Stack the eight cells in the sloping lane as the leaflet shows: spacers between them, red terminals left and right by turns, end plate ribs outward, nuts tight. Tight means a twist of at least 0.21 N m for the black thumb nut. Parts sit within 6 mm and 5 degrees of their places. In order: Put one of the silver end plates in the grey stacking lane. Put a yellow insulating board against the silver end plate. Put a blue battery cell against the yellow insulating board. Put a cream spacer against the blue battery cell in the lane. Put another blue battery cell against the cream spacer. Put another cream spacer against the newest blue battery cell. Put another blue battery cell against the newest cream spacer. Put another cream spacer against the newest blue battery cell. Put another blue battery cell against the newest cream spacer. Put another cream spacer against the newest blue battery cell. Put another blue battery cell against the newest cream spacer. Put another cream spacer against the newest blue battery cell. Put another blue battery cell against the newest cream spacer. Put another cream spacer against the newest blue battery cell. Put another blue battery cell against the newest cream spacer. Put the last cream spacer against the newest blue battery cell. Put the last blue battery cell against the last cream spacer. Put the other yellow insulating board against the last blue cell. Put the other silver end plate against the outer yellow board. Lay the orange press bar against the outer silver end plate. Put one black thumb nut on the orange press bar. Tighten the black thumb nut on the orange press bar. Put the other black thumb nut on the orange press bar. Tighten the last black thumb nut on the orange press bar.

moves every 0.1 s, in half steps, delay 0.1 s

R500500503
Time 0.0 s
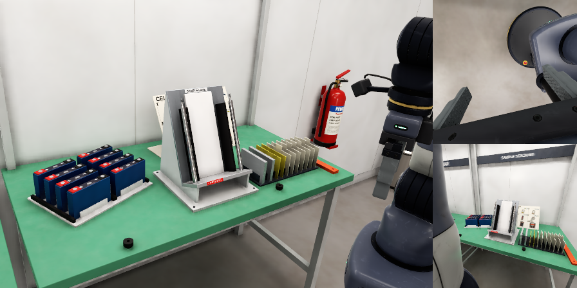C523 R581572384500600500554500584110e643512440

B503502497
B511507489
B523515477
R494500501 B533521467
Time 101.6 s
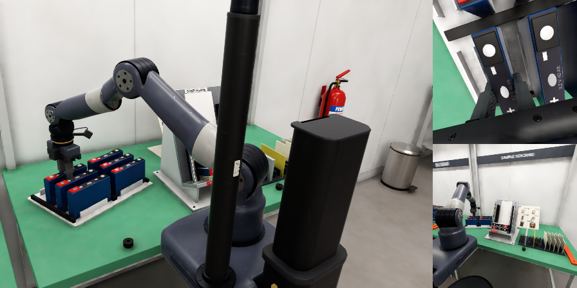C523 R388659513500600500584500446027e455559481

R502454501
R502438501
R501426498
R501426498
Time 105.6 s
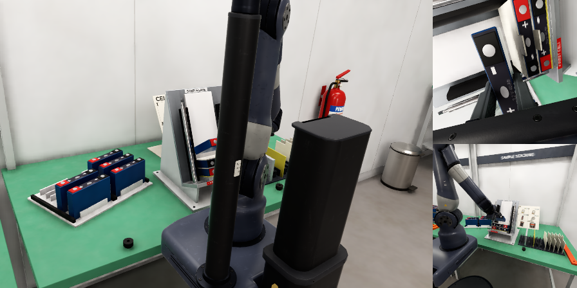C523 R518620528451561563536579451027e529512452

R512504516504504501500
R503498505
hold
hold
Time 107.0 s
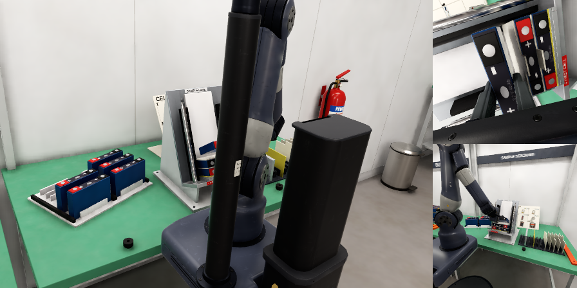C523 R521624534453558567533581452027e534514462

R486518521
R486514521
R486512519
R485510517
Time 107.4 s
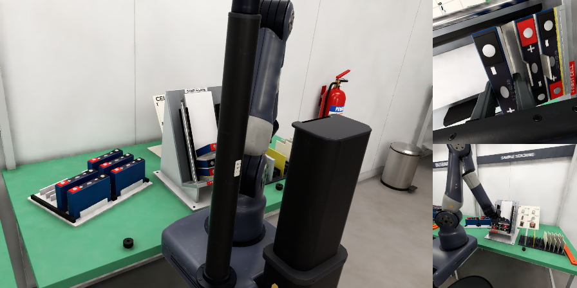C523 R518629539453558567533581452027e535516471

R487510515
R490508514
R493506510
R494502507
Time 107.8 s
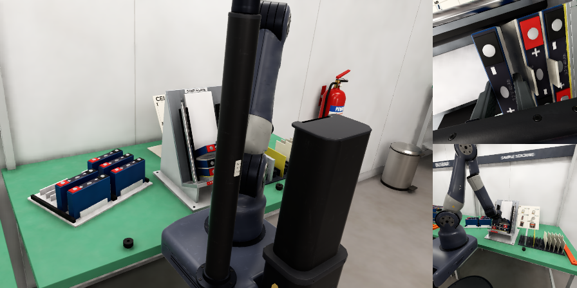C523 R515632542453558567533581452027e535518477

hold
hold
hold
hold
R501498498500500500515
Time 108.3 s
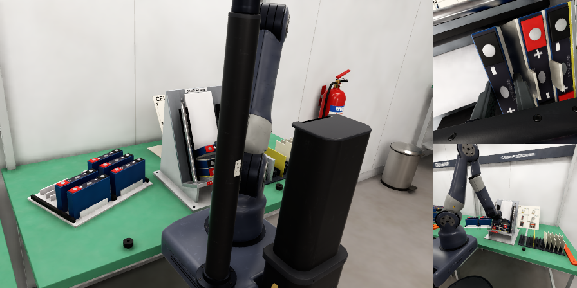C523 R514633544454558567533581452027e535519479

R500498500500500500506
hold
hold
R501496496
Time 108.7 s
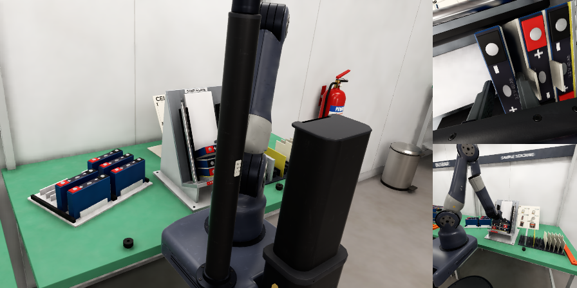C523 R514633544454558567533581452033e535518478

R508490488
R515480477
R521472469
R524468465
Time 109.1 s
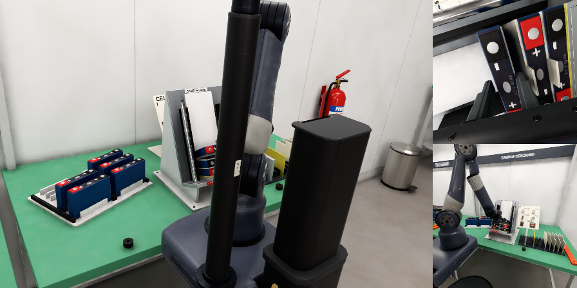C523 R516631541454558567533581452033e535517475

R521474470
R511488482
R504496495
hold
